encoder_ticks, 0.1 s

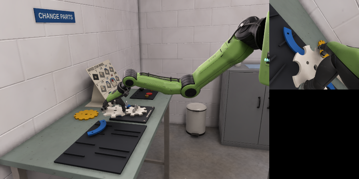R joints 31 29 74 -78 13, 585 -477 94, -17 -25 -95, 88 -48 -3, 96, tips 21 2 124, 24 131 110, 4 111 126, -10 40 66. Torso joints 785. Base. Camera 691 541 512, -19 -94 -29, -98 21 -5
2401,2383,2889,1161,2198,96,21,2,124,24,131,110,4,111,126,-10,40,66,785,0,0,2048

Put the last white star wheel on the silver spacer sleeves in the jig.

2396,2386,2897,1159,2201,90,19,9,124,24,132,109,4,99,128,-10,40,66,785,0,0,1979
